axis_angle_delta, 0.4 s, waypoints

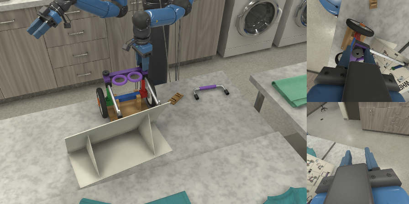R 412 -581 415, 61 -67 -42, -74 -67 0, 40. L 472 -128 261, 0 0 -100, 88 47 0, 39. Base. Camera 1582 -189 1062, -73 7 -68, 10 100 0

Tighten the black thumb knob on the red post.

right position: 0.0 0.0 0.0
left position: -0.1 0.0 0.0; gripper: 2.9
base: 0.0 0.0 0.0
